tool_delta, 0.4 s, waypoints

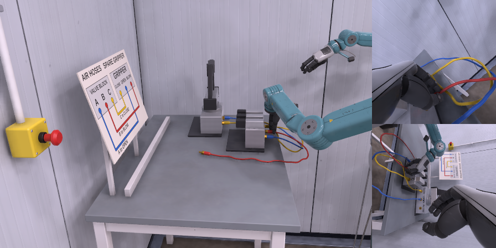R 559 374 1600, -46 77 45, -81 -14 -57, 26, tips 15 26 124, 21 68 126, 4 67 125. L 357 584 1387, -1 100 0, -18 0 -98, 7, tips 16 -37 124, 20 -57 126, 4 -61 125. Base. Camera 1520, -2 36 93, 100 5 0

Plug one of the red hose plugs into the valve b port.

R500500500t500500500i500500500m500500500 L500500504500500500515t499508500i502492499m501496500 B500500500
